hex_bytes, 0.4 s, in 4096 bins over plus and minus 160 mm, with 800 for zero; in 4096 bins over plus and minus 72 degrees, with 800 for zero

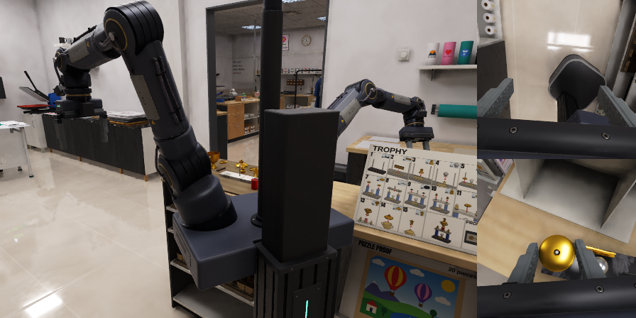R 710 296 1097, -7 81 -58, -99 0 12, 47. L -449 177 830, 0 100 0, 58 0 82, 110. Base. Camera 1361, 0 27 96, 100 0 0

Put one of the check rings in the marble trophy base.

6C581698C800800800A9D8017F8802800800800000800800800
